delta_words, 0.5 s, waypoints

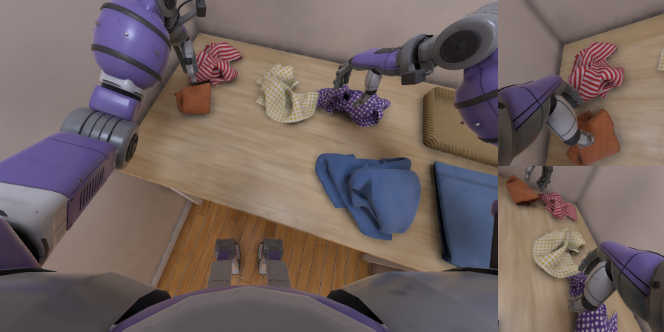R 261 366 349, 0 100 -1, -50 0 87, 55, tips 15 12 124, 21 82 125, 4 82 125, -13 83 122. L -169 401 460, 8 95 -31, 20 -31 -93, 59, tips 15 -10 124, 21 -84 125, 4 -84 125, -13 -85 122. Base. Head 0 69. Camera 1297, 0 93 36, 100 0 0

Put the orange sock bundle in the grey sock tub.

R right 0 close 1t500500500m500501500 L right 26 up 37 near 38 tipaway 18 cw 7 tipleft 3 open 1t500499500i500500500m500499500r500500500 B500500500 E500500
